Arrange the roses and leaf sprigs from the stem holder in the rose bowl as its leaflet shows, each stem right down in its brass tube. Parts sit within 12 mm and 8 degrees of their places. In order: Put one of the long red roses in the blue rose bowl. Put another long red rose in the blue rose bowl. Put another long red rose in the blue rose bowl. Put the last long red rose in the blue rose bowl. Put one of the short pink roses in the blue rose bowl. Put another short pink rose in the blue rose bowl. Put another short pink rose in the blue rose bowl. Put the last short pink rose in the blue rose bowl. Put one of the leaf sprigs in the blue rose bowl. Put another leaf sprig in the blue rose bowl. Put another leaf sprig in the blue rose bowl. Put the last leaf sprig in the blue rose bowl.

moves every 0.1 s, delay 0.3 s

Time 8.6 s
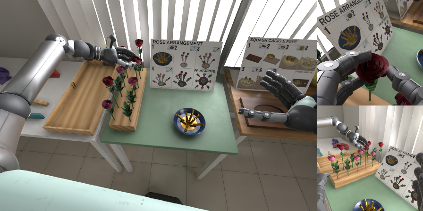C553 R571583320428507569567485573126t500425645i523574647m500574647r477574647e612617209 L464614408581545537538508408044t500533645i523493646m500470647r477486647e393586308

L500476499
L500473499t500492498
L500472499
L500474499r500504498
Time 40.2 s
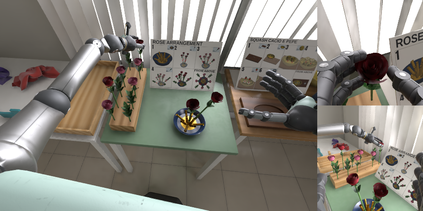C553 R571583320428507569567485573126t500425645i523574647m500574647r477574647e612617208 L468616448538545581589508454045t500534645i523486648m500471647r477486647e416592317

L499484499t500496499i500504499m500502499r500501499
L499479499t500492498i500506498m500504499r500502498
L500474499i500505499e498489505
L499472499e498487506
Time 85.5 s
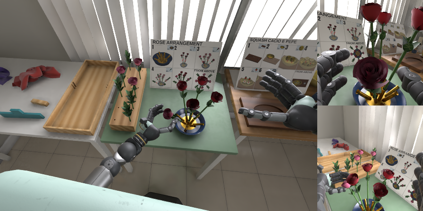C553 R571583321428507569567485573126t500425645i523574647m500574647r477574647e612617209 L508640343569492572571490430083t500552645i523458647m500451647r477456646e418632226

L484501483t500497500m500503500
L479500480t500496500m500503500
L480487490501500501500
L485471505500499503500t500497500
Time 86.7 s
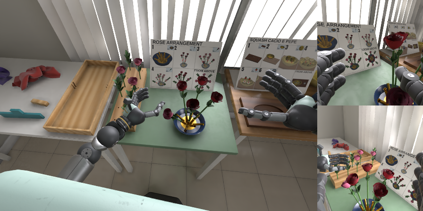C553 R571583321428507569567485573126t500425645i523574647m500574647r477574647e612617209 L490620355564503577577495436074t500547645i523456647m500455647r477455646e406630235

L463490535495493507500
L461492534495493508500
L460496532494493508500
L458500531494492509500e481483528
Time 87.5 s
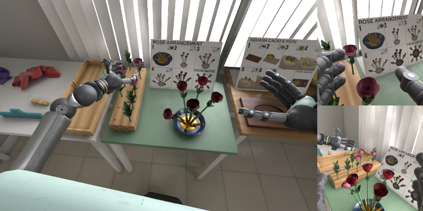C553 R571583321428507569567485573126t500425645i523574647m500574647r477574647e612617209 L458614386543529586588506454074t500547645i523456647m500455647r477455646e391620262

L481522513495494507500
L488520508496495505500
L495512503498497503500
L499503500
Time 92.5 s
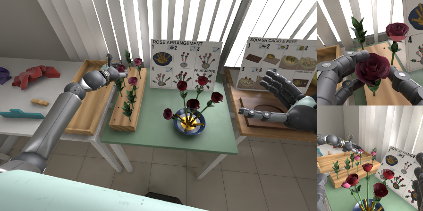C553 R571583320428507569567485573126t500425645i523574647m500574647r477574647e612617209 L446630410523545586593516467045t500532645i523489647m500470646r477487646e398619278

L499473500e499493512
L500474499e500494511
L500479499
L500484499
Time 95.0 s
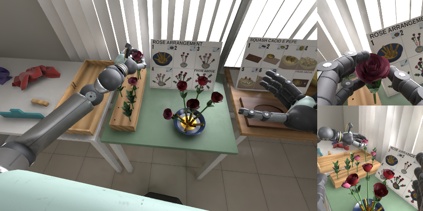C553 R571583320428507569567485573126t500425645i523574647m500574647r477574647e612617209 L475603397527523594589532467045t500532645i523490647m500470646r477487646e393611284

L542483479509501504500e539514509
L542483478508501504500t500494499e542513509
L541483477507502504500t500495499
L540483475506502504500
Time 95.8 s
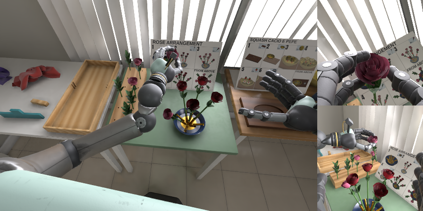C553 R571583320428507569567485573126t500425645i523574647m500574647r477574647e612617209 L515588376531504595582550471044t500532644i523491647m500470646r477487647e428625290

L533493464501505505500e534505491
L530498461501506505500e529505488
L528502459500507505500e525506485
L524508458499507505500e520510477
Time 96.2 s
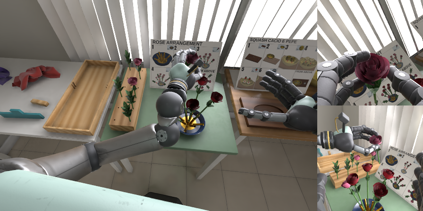C553 R571583320428507569567485573126t500425645i523574647m500574647r477574647e611617209 L529584364537503593576556468044t500532644i523491647m500470646r477487647e440626289

L521512457498508506500e514510473
L517518457497510506500e503509477
L514523459497510506500e494508482
L510529463497511506500e484506488
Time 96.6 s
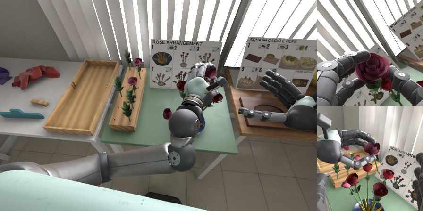C553 R571583321428507569567485573126t500425645i523574647m500574647r477574647e611617209 L543588343547508588566563459044t500532644i523491647m500470646r477487647e453631278

L508533465496512506500e476504493
L506537469496512506500e467500506
L505540474496513506500e462495515
L503540481496513505500t500493499m500505499r500503499e459492517
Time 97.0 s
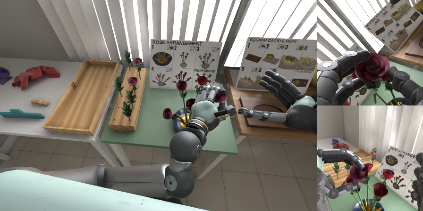C553 R571583321428507569567485573126t500425645i523574647m500574647r477574647e611617209 L549601327560518578552566445044t500532644i523491647m500470646r477487647e447634272

L501538487497512505500t500492499i500502499e461490516
L500532492498509504500m500506499r500504499e468490514
L500523495498507502500i500503499
L499513497t500493499
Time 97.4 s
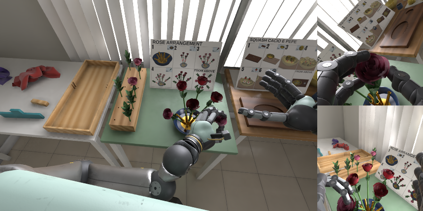C553 R571583321428507569567485573126t500425645i523574647m500574647r477574647e612617209 L551619318571527565536566434044t500532645i523491647m500470646r477487646e430631278

L499503499499502501500t500494499i500502500m500505499r500502499
Li500501500
hold
hold
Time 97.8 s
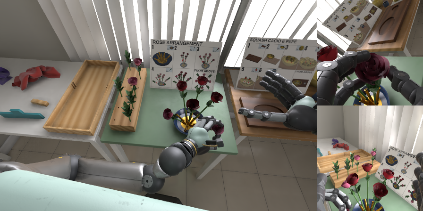C553 R571583321428507569567485573126t500425645i523574647m500574647r477574647e612617209 L551626317574530560530566431044t500532645i523491646m500470646r477488646e425629280

hold
L498499499
L497499499
hold
hold
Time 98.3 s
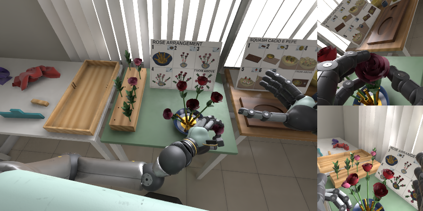C553 R571583321428507569567485573126t500425645i523574647m500574647r477574647e612617209 L551625317574530560529566430044t500532645i523491647m500470646r477487646e424629281

hold
L499500499501500499500
L498500499501501498500
L497502499501502498500
L496503499501502498500
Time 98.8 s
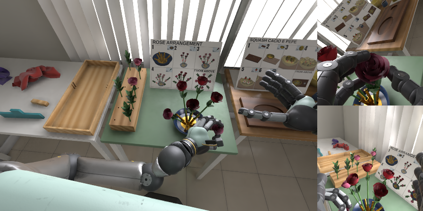C553 R571583321428507569567485573126t500425645i523574647m500574647r477574647e612617209 L551625317574530560530566431044t500532645i523491647m500470646r477487646e424629281

L497504500501501498500
L498504501
L499503502
L499503503
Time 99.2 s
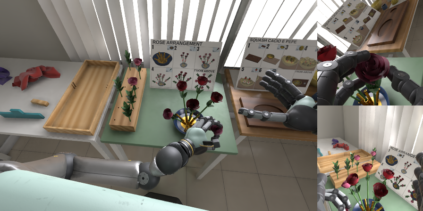C553 R571583321428507569567485573126t500425645i523574647m500574647r477574647e612617209 L550627317576527559530566431044t500532645i523491647m500470646r477487646e421628281

L499504503
L499504503
L498504503
L498503502
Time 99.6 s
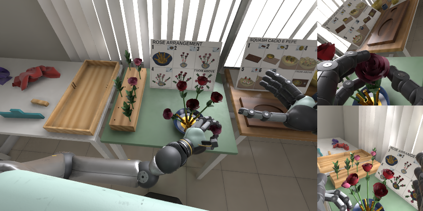C553 R571583321428507569567485573126t500425645i523574647m500574647r477574647e612617209 L550629318577527559530566431044t500532645i523491647m500470646r477487646e419627281

L498504502
L497504502
L497504502
L497504502
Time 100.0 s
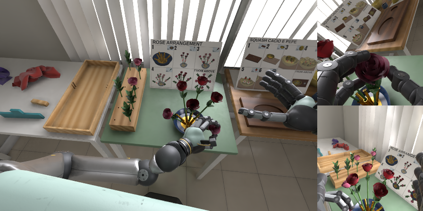C553 R571583321428507569567485573126t500425645i523574647m500574647r477574647e612617209 L550630319577526559530566431044t500532645i523491647m500470646r477487646e419627282

L498504502
L498504502
L498504502
L497504502
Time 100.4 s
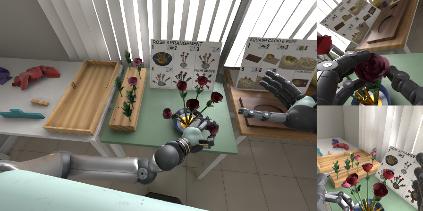C553 R571583321428507569567485573126t500425645i523574647m500574647r477574647e612617209 L549633321577526559530566431044t500532645i523491647m500470646r477487646e418626282

L497504502
L498504502
L498504502
L498504502e499498504
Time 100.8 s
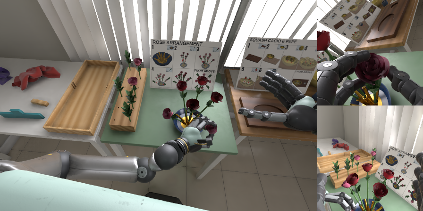C553 R571583321428507569567485573126t500425645i523574647m500574647r477574647e612617209 L549635322577526559530566431044t500532645i523491647m500470646r477487646e417626282

L498504502
L497504502
L497504502
L498503502
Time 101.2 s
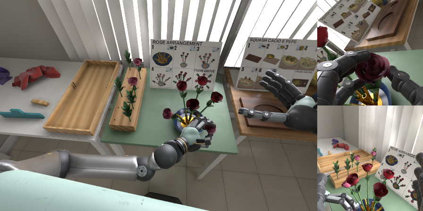C553 R571583321428507569567485573126t500425645i523574647m500574647r477574647e612617209 L548637323577526559530566431044t500532645i523491647m500470646r477487646e416625283

L498503502
L498504502
L498505502
L499499499
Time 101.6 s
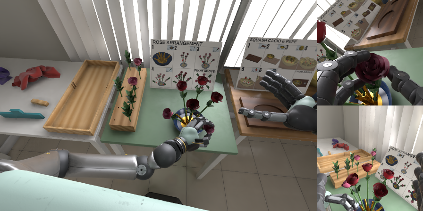C553 R571583321428507569567485573126t500425645i523574647m500574647r477574647e612617209 L548639325577526559530566431044t500532645i523491647m500470646r477487646e416625283

Lt500493498m500506499r500503499
hold
hold
hold
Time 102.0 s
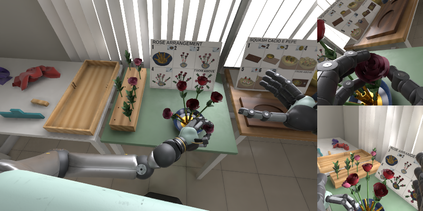C553 R571583321428507569567485573126t500425645i523574647m500574647r477574647e612617209 L548639325577526559530566431044t500532645i523491647m500470646r477488646e415625283

hold
Lt500493499
Lt500497500m500503500r500501500
Lt500501500i500499500m500499500r500499500
hold
Lm500499500r500499500
Lt500501500i500498500m500499500r500499500
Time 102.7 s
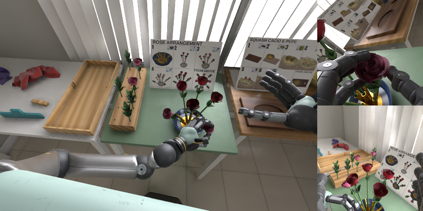C553 R571583321428507569567485573126t500425645i523574647m500574647r477574647e612617209 L548639325577526559530566431045t500532645i523491647m500469647r477487646e415625283

Lt500502500i500497500m500498500r500498500
Lt500505500i500493500m500494500r500493500
Lt500509500i500486500m500491500r500485500
Lt500511500i500477499m500490500r500482500
Lt500512500i500477499m500489500r500476499
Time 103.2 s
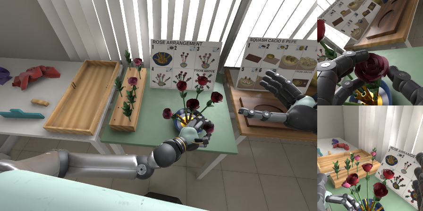C553 R571583321428507569567485573126t500425645i523574647m500574647r477574647e612617209 L548639325577526559530566431051t500535645i523488647m500466647r477484646e415625283

Lt500513500i500478500m500489500r500481500
Lt500509500
Lt500505500m500497500
Lt500501500
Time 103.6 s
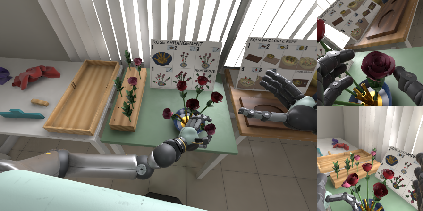C553 R571583321428507569567485573126t500425645i523574647m500574647r477574647e612617209 L548639325577526559530566431076t500547645i523463646m500453647r477460646e415625283

L496498497t500499500m500502500
L491497493t500498500m500503500
L484495488t500497500m500503500
L479492484t500497500m500503500
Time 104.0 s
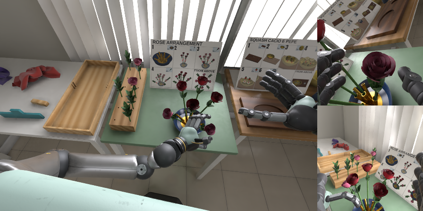C553 R571583321428507569567485573126t500425645i523574647m500574647r477574647e612617209 L547639325577526559530566431083t500551645i523455647m500450647r477455646e415625283

L472492485502500496500t500497500
L464495489504501492500m500502500
L460493501503501490500t500498500e458478496
L459489515501501490500e460471505
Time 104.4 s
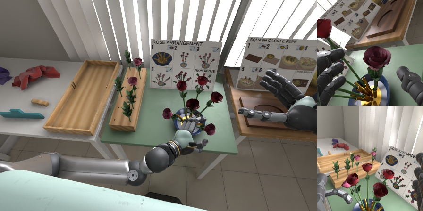C553 R571583321428507569567485573126t500425645i523574647m500574647r477574647e612617209 L538637319577524559531566432077t500549645i523455646m500454647r477455646e406624278

L463484528499500492500e465469510
L471481535496499494500e473470513
L476479539494498495500e479470516
L479479540493498497500
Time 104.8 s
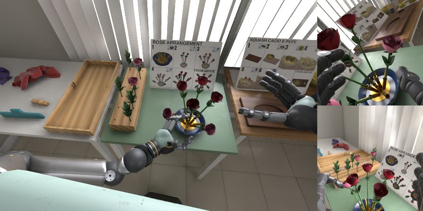C553 R571583321428507569567485573126t500425645i523574647m500574647r477574647e612617209 L524633323580514558538563433075t500547645i523455646m500455647r477455646e393615278

L479480542492498498500
L479482542491498498500
L478484543490497499500
L478487544489497500500
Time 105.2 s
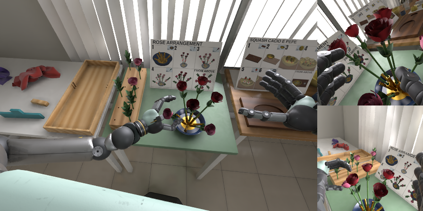C553 R571583321428507569567485573126t500425645i523574647m500574647r477574647e612617209 L513624340579514559544554428074t500547645i523455646m500455647r477455646e383603284

L477490543488497500500
L476492544487496501500
L479493544486496501500
L481493546486495502500e505483519
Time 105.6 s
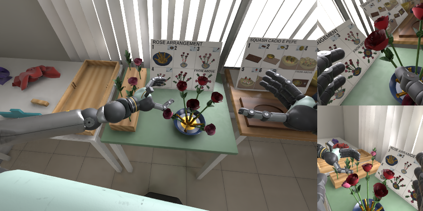C553 R571583321428507569567485573126t500425645i523574647m500574647r477574647e612617209 L504618360577522560548541423074t500547645i523455646m500455647r477455646e378591289

L486494544487495502500e510486522
L491492542488495502500
L496491534490497502500
L500491526493497502500
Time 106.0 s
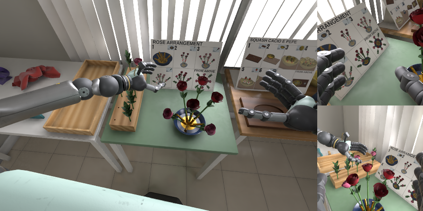C553 R571583320428507569567485573126t500425645i523574647m500574647r477574647e612617209 L495615380573535559553526419074t500547645i523455646m500455647r477455646e378582295

L501494515495498501500
hold
L499499500
hold
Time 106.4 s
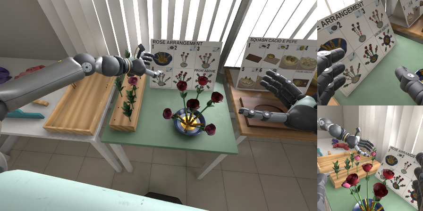C553 R571583320428507569567485573126t500425645i523574647m500574647r477574647e612617209 L494612394569545557557515419074t500547645i523455646m500455647r477455646e385579305

hold
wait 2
L501500499
hold
hold
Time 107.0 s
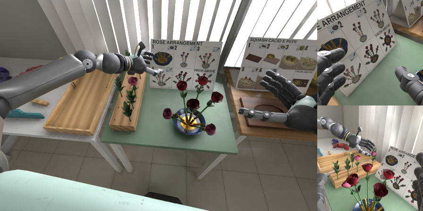C553 R571583320428507569567485573126t500425645i523574647m500574647r477574647e612617209 L493612395569545557557515419074t500547645i523455646m500455647r477455646e385578305

hold
B503503502
B512512507
B523524514
L496502504500500500500 B532533519
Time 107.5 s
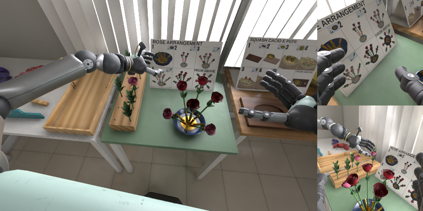C553 R571583320428507569567485573126t500425645i523574647m500574647r477574647e612617209 L494612395569545557557515419074t500547645i523455646m500455647r477455646e385579306

B536537522
B535536522
B530531519
L503495492 B522522513
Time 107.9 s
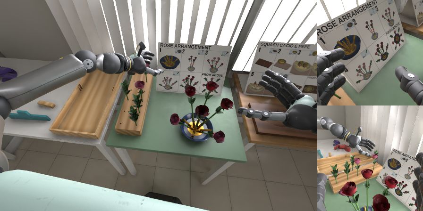C553 R570583321427507569567485573126t500425645i523574647m500574647r477574647e611617211 L493612396568545557557516419074t500547645i523455646m500455647r477455646e384579307

B510510506
hold
hold
hold
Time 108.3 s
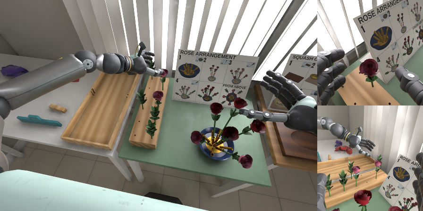C553 R572582319428508569567485573126t500425645i523574647m500574647r477574647e613617207 L494612393569545557557515419074t500547645i523455646m500455647r477455646e386578304

hold
hold
hold
L500498498
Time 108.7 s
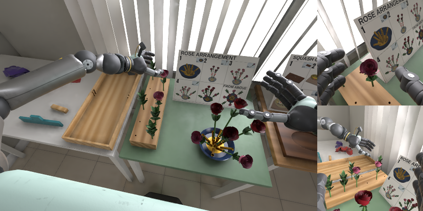C553 R571583320428507569567485573126t500425645i523574647m500574647r477574647e611617210 L494612395569545557557516419074t500547645i523455646m500455647r477455646e385579306

hold
hold
L500507499
L500517500
